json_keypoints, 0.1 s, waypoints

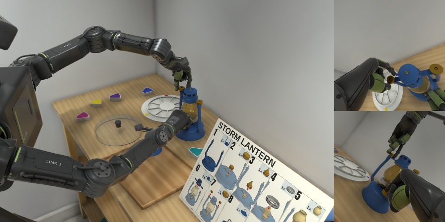R 617 219 68, 42 56 -72, 43 57 70, 0, tips 21 44 81, 17 48 125, 6 44 74, -10 40 66, -22 38 60. L 623 315 185, 0 0 -100, -72 -69 0, 4, tips -1 -33 124, 31 -60 125, 7 -44 70, -10 -42 61, -22 -41 55. Base. Camera 482 -962 870, 5 85 -53, 100 -7 -2
{"right": {"points": [566.8, 151.6, 154.3, 612.6, 213.2, 61.4, 621.3, 224.6, 75.4], "thumb": [21.1, 43.7, 80.6], "index": [17.2, 47.8, 124.5], "middle": [5.8, 43.9, 74.3], "ring": [-10.2, 40.3, 66.2], "little": [-22.1, 38.4, 59.8]}, "left": {"points": [623.2, 315.1, 305.0, 614.5, 306.5, 185.0, 631.9, 323.2, 185.0], "thumb": [-0.9, -33.1, 124.2], "index": [31.1, -60.1, 125.3], "middle": [6.7, -44.3, 70.2], "ring": [-9.9, -42.1, 61.4], "little": [-21.7, -40.7, 55.5]}, "base": [0.0, 0.0, 0.000]}

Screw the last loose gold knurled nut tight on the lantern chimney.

{"right": {"points": [568.1, 151.3, 139.8, 613.7, 210.2, 45.3, 622.6, 221.8, 58.9], "thumb": [21.1, 43.9, 80.6], "index": [20.2, 32.2, 117.3], "middle": [5.8, 43.9, 74.2], "ring": [-10.3, 39.5, 66.5], "little": [-21.8, 39.1, 60.3]}, "left": {"points": [625.1, 314.2, 305.3, 613.9, 303.9, 185.3, 635.8, 324.8, 185.3], "thumb": [3.9, -27.9, 124.2], "index": [26.1, -65.9, 125.3], "middle": [6.6, -44.3, 69.9], "ring": [-10.0, -42.1, 60.8], "little": [-21.1, -40.8, 54.6]}, "base": [0.1, 0.0, 0.000]}
